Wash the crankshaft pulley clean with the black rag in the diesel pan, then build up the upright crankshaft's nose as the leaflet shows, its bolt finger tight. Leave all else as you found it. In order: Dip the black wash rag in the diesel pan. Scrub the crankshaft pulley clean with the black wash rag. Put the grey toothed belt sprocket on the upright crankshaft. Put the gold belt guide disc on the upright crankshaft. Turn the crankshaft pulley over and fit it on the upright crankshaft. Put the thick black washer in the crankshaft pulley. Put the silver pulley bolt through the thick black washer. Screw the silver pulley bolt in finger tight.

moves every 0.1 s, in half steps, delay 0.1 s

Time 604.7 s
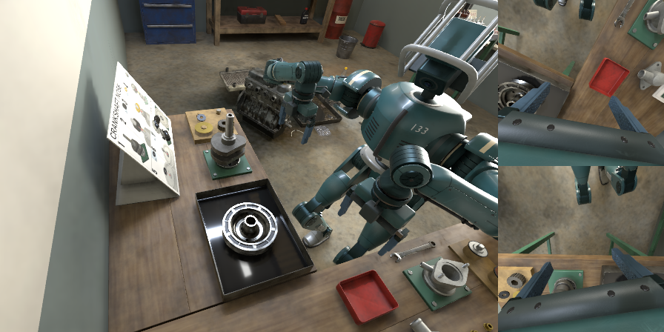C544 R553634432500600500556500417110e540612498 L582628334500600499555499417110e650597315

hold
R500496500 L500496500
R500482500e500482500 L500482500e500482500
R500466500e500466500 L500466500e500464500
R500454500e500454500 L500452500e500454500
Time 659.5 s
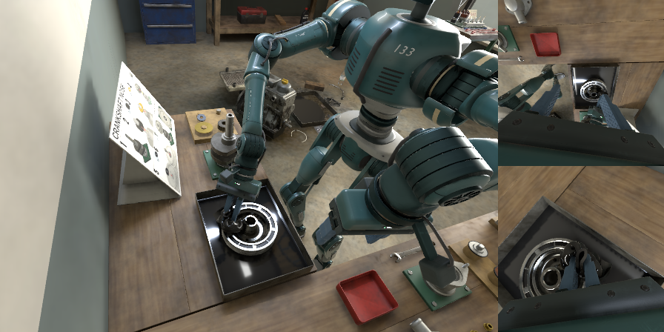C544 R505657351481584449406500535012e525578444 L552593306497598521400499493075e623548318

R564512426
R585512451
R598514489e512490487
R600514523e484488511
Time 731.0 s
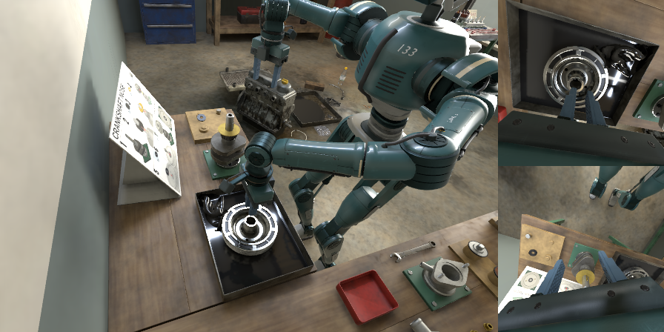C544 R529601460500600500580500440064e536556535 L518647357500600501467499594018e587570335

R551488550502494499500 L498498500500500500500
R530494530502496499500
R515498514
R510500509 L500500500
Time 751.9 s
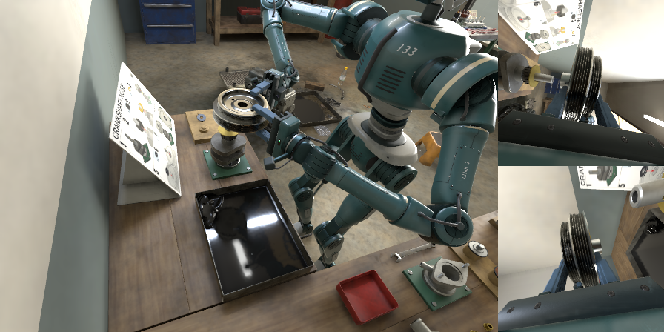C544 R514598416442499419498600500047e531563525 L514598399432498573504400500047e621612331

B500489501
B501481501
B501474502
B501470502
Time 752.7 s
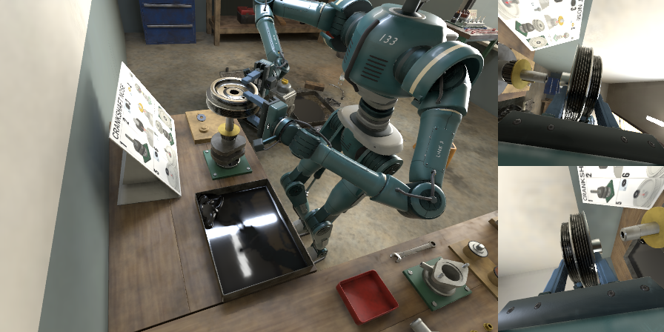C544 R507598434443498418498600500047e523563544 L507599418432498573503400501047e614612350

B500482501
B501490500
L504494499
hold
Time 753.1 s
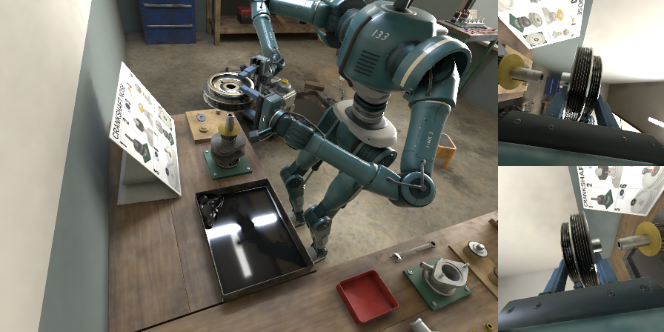C544 R505598439443498418498600500047e521563549 L505598423431498573503400501047e613612355

hold
hold
hold
hold
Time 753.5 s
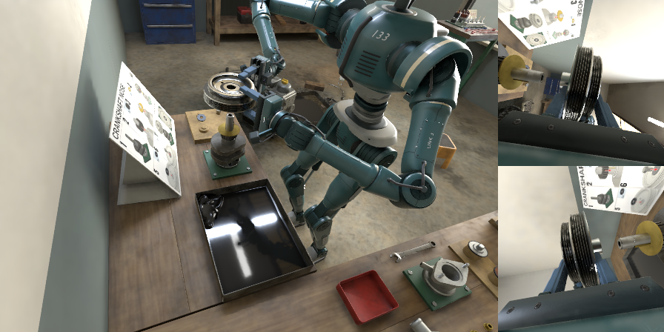C544 R505598438443499418498600500047e521563548 L505598422431498573503400501047e613612354

hold
R504502501500500500500 L504504501500500500500
R504512501500502500500 L504512501500502500500
R506524500499504502500 L504524499499504502500
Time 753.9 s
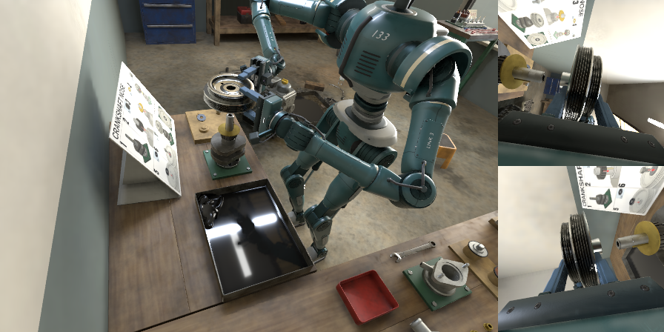C544 R506600438443500418500600500047e521564548 L506601422432499573501400500047e613612355

R504528499499504502500 L505526497499504502500
R504524499499504502500 L504522499
R504510501 L504508501499502504500
R504502501 L504502501
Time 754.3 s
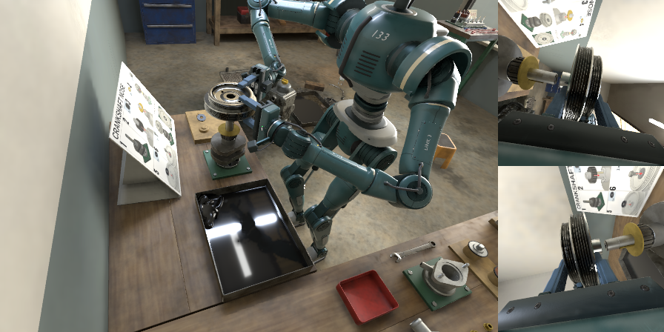C544 R506605438441500420500600500047e520569546 L506606422433500575501400500047e614615357

hold
R502496501499500502500 L502496501
R504494501
hold
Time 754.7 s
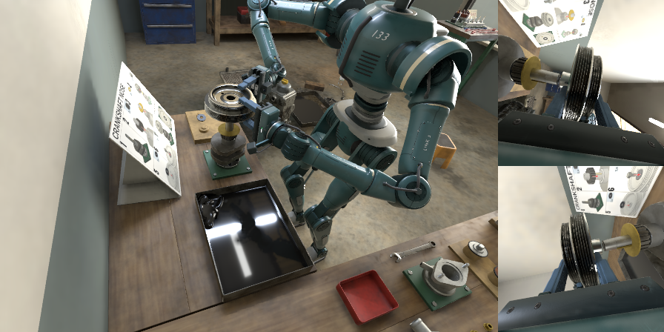C544 R506606438440501420501600501047e520569545 L506607422434500575500400500047e614616358

hold
R505496503498500506500 L503498503498500506500
R505502505497500505500 L505502505496500507500
R505504503497500505500e504524507 L505506505
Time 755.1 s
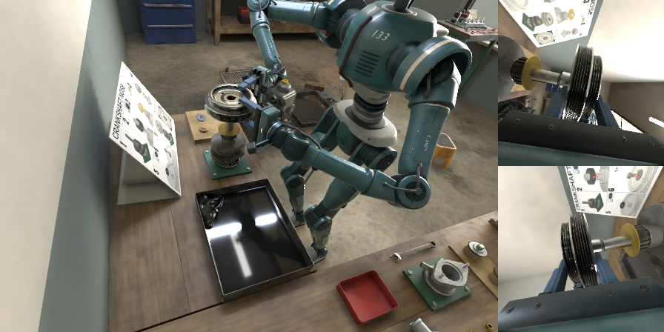C544 R506607438440500420500600500047e520570546 L506608422434500575501400501047e615617358

R504504501e505526505 L503504503
R504502501 L502504501
R503502503 L503504503
R503504503 L503506503
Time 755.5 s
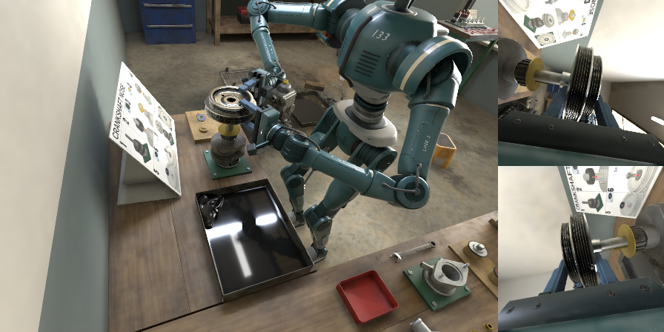C544 R506609438440499420499600499047e521574546 L506610422434500575502400501047e615618359

R503500503 L503502505
R503496503
hold
hold
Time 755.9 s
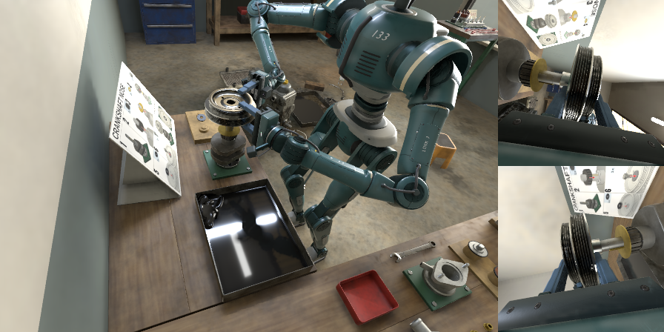C544 R506610438440499420499600499047e521575546 L506611422433500575501400501047e615618359

R503498503 L503500505
R505506503 L503508505
R505516503 L503516505
R505518505 L503522505
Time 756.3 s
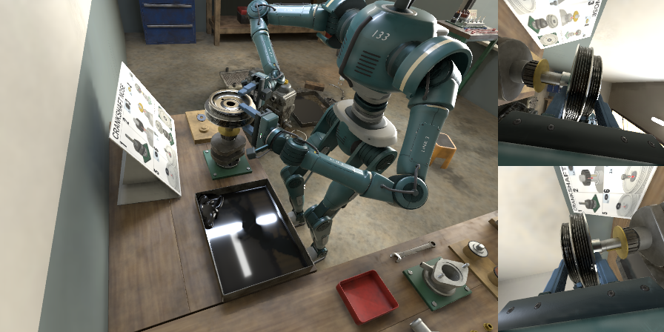C544 R506613438440499420499600499047e521576546 L506614422434500575502400501047e616620361

R505516505 L503520505
R505510505 L503512503
R505502505 L503504503
R505496505
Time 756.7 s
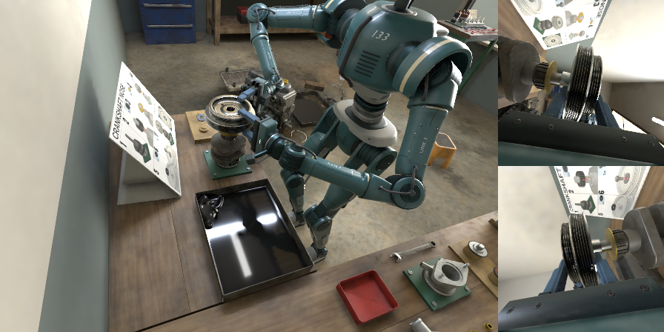C544 R506617438440499420499600499047e521579545 L506618422433500575501400501047e617622363

hold
hold
R505498505 L503500503
R505506505 L503508503
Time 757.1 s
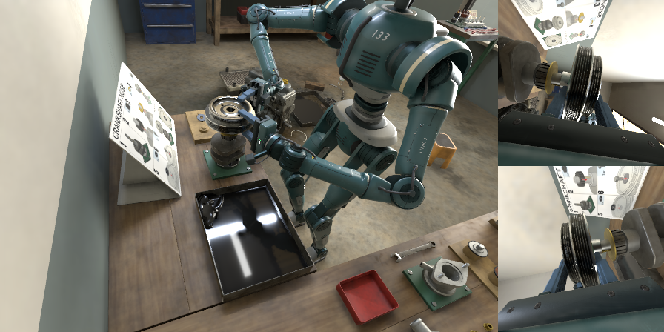C544 R506617438440499420499600499047e521579545 L506618422433500575502400501047e617622363

R505514505 L503516503
R505516505e500512492 L503518503
R505514505e500510492 L503514503
R505508505e502510494 L503510503
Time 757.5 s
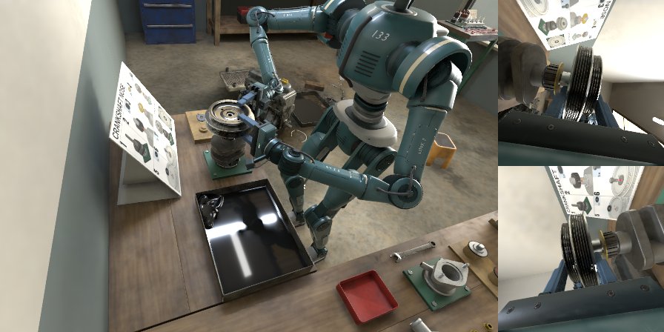C544 R506622438440499420499600500047e521582544 L506623422434500575502400501047e617624365

R505502505e501504498
hold
hold
R505506505499500502519 L505504503499500504519
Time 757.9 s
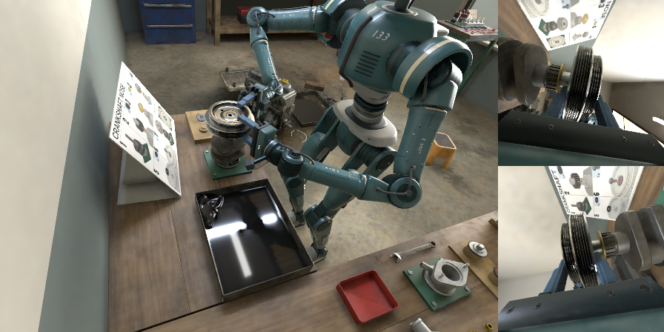C544 R506622438440499420499600499047e521582543 L506623422433499575502400501047e617624365

hold
L501504502
hold
R501504502 L501504498
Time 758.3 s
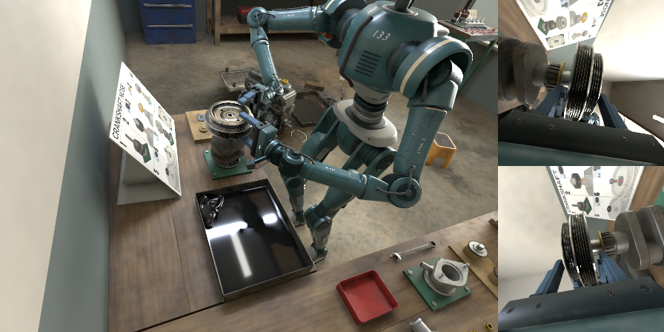C544 R507622439440498420498600499066e521582543 L507623423434498575504400501066e618625366

R511502515e509510521 L511502488
R523502533500500500486e520520542 L523502475
R534504559502502501500e529516563 L540500457
R531508578506506502500e541514581 L555500440
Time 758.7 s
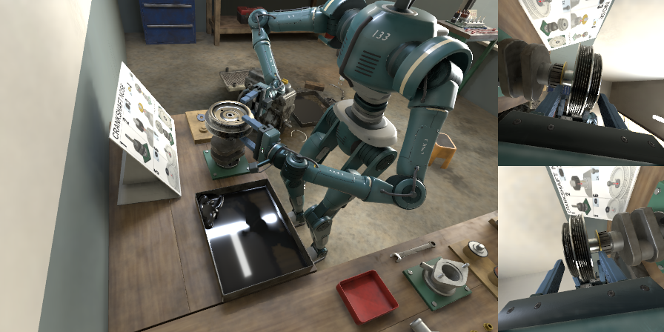C544 R511623446440498420498600500055e525585552 L511624418433498575504400501066e623624364

R488520579517516505500 L565496426500492500500
R436534570530526506500 L566492422500484500500
R406542560537532508500 L564490420500478500500
R396542558539536508500e491482494 L563488417500472500500
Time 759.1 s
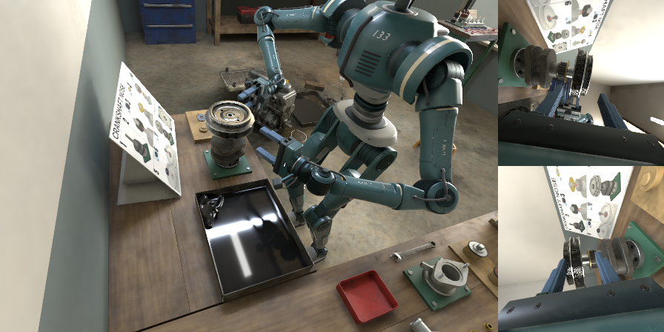C544 R501629461427510432495598520052e530584561 L526622401426499567503400502066e642620359

R397540556540536506500e484482481 L564486420500470500500
R399538554543536503500e482484475 L564486420500470500500
R399542556551540495500e477482463 L562488421500470500500
R402544557555544487500e471478451 L558488428500474500500
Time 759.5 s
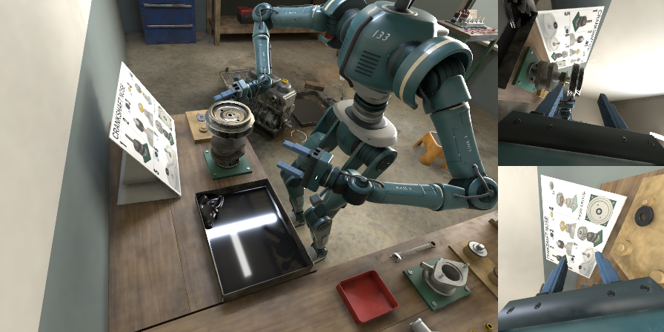C544 R479638473412526461503586551052e526580556 L540619384413500550502400503066e663613360

R410546561555544479500 L544490443499480502500
R424544563553542470500 L528492462499486502500
R441540569550538459500 L513496481
R459538570544532451500
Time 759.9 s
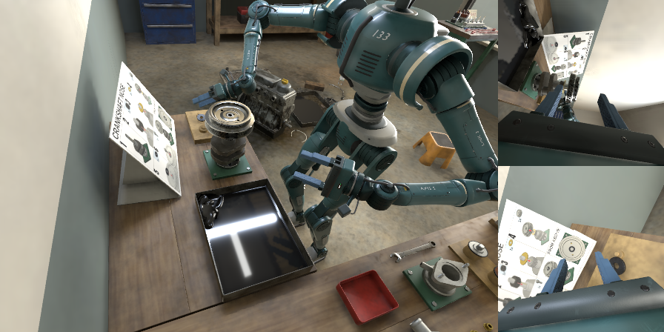C544 R462648487415552503537556574052e521575546 L547618375408500540502400504066e672610364

R480532561533526443500
R499526545521520433500
R516518525506512427500
R529512501494504426500
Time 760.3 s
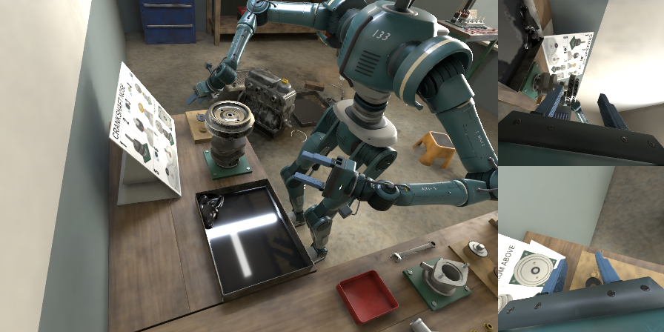C544 R460654497449582525565518574052e519571541 L547618375408499540503400504066e672611364

R535506476481496429500
R537504460471490435500
R530504462471490451500
R522502473479494468500
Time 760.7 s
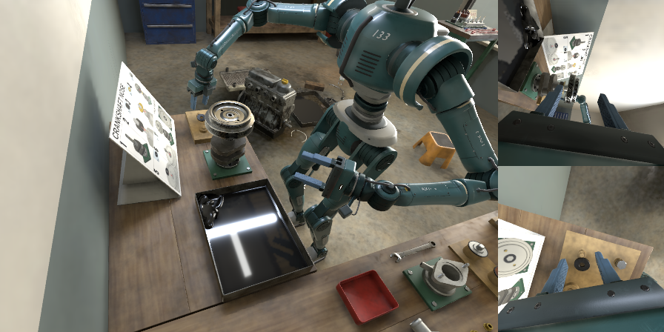C544 R467655491490599508565500576052e518573539 L547618375408499540503400504066e672611364

R513500483487496480500
R507500489493498488500e497500489
R503502495
R501500498499500498500
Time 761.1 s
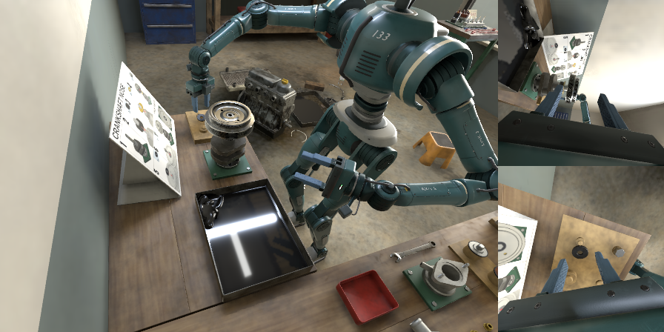C544 R468655488500600502564499577052e518574537 L547618375408499540503400504066e672611364

R502502501
hold
hold
hold
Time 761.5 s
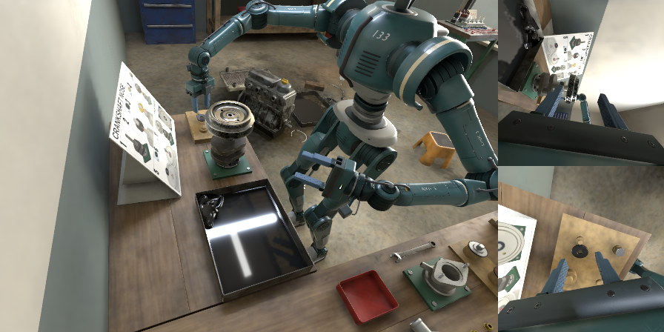C544 R469655488501600501564499577052e518574537 L547618375408499540503400504066e672611364

hold
hold
R501498502
hold
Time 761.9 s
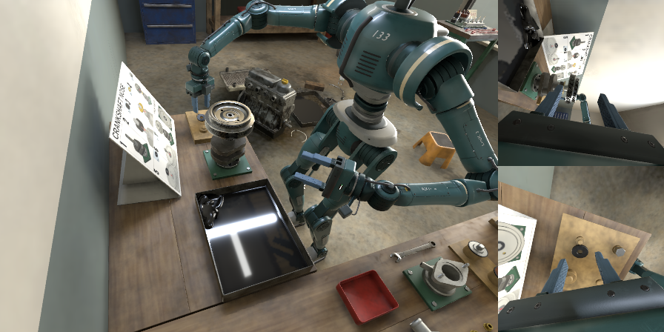C544 R469655488501600501564499577052e518574538 L547618375408499540502400504066e672611364

hold
hold
R501504496507508506500
R502508494513516514500
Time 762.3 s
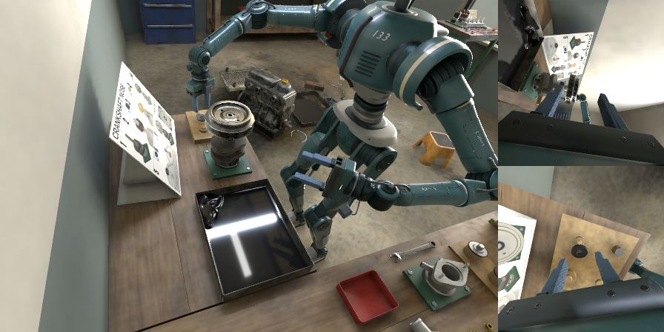C544 R469655488499600503566498575052e518573537 L547618375408499540503400504066e672611364

R503514490521524522500
R504518491526530525500
R504522493525528523500
R501524498518522517500
